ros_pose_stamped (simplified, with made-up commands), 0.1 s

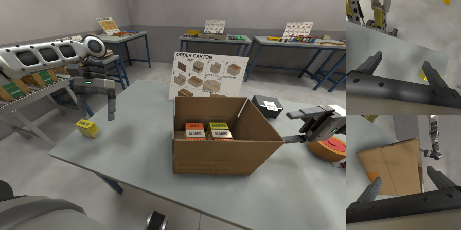R 455 -235 178, -28 93 -24, -7 23 97, 110. L 319 365 188, -50 -7 -86, -12 99 -1, 99. Base. Head 18 42. Camera 120 26 452, 71 23 -67, 31 -95 0
right_pose: {position: {x: 0.4548, y: -0.2347, z: 0.1781}, orientation: {x: 0.117, y: -0.778, z: -0.611, w: 0.091}}
right_gripper: {position: 0.1099}
left_pose: {position: {x: 0.3188, y: 0.3649, z: 0.1879}, orientation: {x: 0.057, y: -0.963, z: 0.022, w: 0.263}}
left_gripper: {position: 0.0993}
base: {forward: 0.0000, left: 0.0000, turn_left: 0.000}
head: {pan: 0.314, tilt: 0.733}

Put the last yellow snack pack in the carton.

right_pose: {position: {x: 0.4548, y: -0.2345, z: 0.1780}, orientation: {x: 0.117, y: -0.778, z: -0.610, w: 0.091}}
left_pose: {position: {x: 0.3280, y: 0.4294, z: 0.1650}, orientation: {x: 0.030, y: -0.967, z: 0.007, w: 0.252}}
base: {forward: 0.0000, left: 0.0001, turn_left: 0.000}
